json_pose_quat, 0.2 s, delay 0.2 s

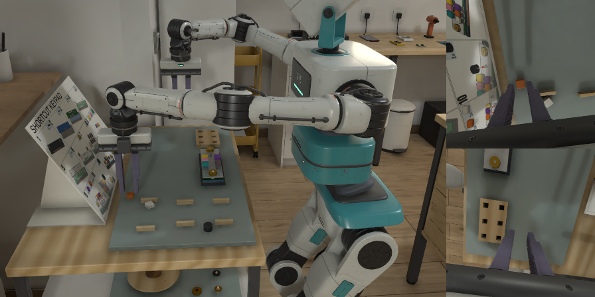R 471 -263 134, 0 0 -100, 100 0 0, 26. L 615 109 44, 0 0 -100, -100 0 0, 26. Base. Camera 460 1183 653, -8 -90 -42, -100 8 1
{"right": {"position": [0.471, -0.263, 0.134], "rotation": [0.000, 0.708, 0.706, 0.000], "gripper": 0.026}, "left": {"position": [0.615, 0.109, 0.044], "rotation": [0.002, -0.708, 0.706, -0.001], "gripper": 0.026}, "base": [0.000, 0.000, 0.000]}

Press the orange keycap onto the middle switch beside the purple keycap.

{"right": {"rotation": [0.000, 0.708, 0.706, -0.001]}, "left": {"position": [0.615, 0.109, 0.035], "rotation": [0.002, -0.710, 0.704, -0.001]}}
